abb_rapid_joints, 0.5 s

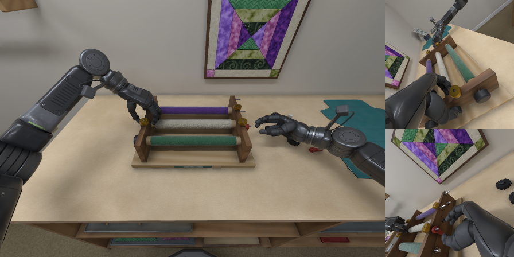R joints 43 71 -42 99 141 -33 19, 527 -246 97, 0 98 -20, 99 -3 -16, 29, tips 15 25 124, 23 69 126, 6 69 126, -10 40 66, -21 39 60. L joints 83 37 -53 77 101 -91 -50, 554 167 106, 0 0 -100, -2 100 0, 38, tips 15 -20 124, 24 -74 125, 6 -74 125, -10 -39 64, -22 -40 58. Torso joints 195. Base. Head 0 36. Camera 154 -1 461, 71 0 -70, 0 -100 0
T_ROB_R: MoveAbsJ [43.1,70.9,-41.5,99.1,140.7,-32.8,18.5], vmax, fine, tool0;
T_ROB_R: g_MoveTo 28.7;
T_ROB_R: Set_thumb [14.5,24.9,124.4];
T_ROB_R: Set_index [23.4,68.7,125.9];
T_ROB_R: Set_middle [6.4,68.6,125.6];
T_ROB_R: Set_ring [-9.8,40.0,65.8];
T_ROB_R: Set_little [-21.3,38.7,59.6];
T_ROB_L: MoveAbsJ [83.0,36.7,-52.8,77.0,100.8,-90.7,-50.2], vmax, fine, tool0;
T_ROB_L: g_MoveTo 38.2;
T_ROB_L: Set_thumb [14.7,-20.4,123.9];
T_ROB_L: Set_index [23.7,-73.7,125.1];
T_ROB_L: Set_middle [5.7,-73.6,125.1];
T_ROB_L: Set_ring [-9.8,-39.3,63.9];
T_ROB_L: Set_little [-21.6,-40.1,58.3];
Set_torso [194.8];
Set_base [0.0,0.0,0.0];
Set_head [-0.1,36.3];

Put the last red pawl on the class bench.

T_ROB_R: MoveAbsJ [41.7,67.7,-41.2,100.8,141.2,-30.1,17.8], vmax, fine, tool0;
T_ROB_R: g_MoveTo 29.3;
T_ROB_R: Set_thumb [14.8,25.4,123.7];
T_ROB_R: Set_index [23.4,68.6,125.9];
T_ROB_R: Set_ring [-9.8,39.9,65.8];
T_ROB_R: Set_little [-21.1,38.8,59.7];
T_ROB_L: MoveAbsJ [83.0,36.7,-52.8,77.1,100.7,-90.6,-50.1], vmax, fine, tool0;
T_ROB_L: g_MoveTo 38.3;
T_ROB_L: Set_thumb [14.8,-20.5,124.0];
T_ROB_L: Set_index [24.4,-74.1,125.7];
T_ROB_L: Set_middle [5.8,-73.4,125.1];
T_ROB_L: Set_ring [-9.8,-40.3,65.9];
T_ROB_L: Set_little [-21.5,-39.1,59.3];
